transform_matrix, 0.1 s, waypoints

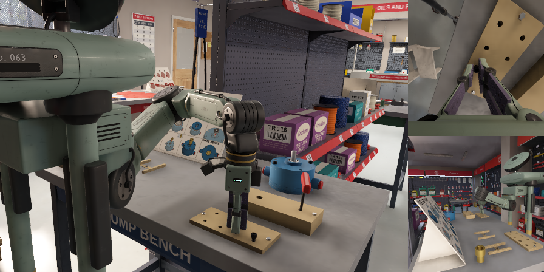R 412 -231 37, 0 0 -100, 90 44 0, 10. Base. Camera -161 -561 399, 78 58 -24, 61 -79 3
matrix: -0.442 0.897 0.003 0.412 0.897 0.442 -0.002 -0.231 -0.003 0.002 -1.000 0.037; gripper: 0.010
base: 0.000 0.000 0.000

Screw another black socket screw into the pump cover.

matrix: -0.442 0.897 0.003 0.412 0.897 0.442 -0.002 -0.231 -0.003 0.002 -1.000 0.047; gripper: 0.000
base: -0.001 0.000 0.000
